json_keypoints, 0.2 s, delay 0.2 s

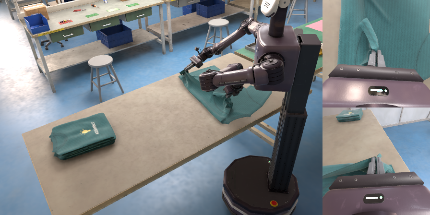R 586 -439 96, 74 53 -42, 58 -81 0, 4. L 264 -141 74, 29 -40 -87, -82 -58 0, 4. Base. Camera 267 1481 1147, 22 -78 -58, -97 -22 -8
{"right": {"points": [497.8, -502.6, 146.4, 579.4, -429.4, 96.2, 593.4, -449.1, 96.2]}, "left": {"points": [229.8, -92.3, 178.3, 254.5, -147.5, 73.9, 274.0, -133.7, 74.0]}, "base": [0.0, 0.0, 0.000]}

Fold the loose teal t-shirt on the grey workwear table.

{"right": {"points": [539.0, -473.1, 151.0, 625.3, -399.2, 111.0, 637.2, -415.9, 111.1]}, "left": {"points": [229.9, -92.4, 178.3, 256.2, -146.3, 73.9, 272.5, -134.7, 73.9]}, "base": [-0.2, -0.1, 0.000]}
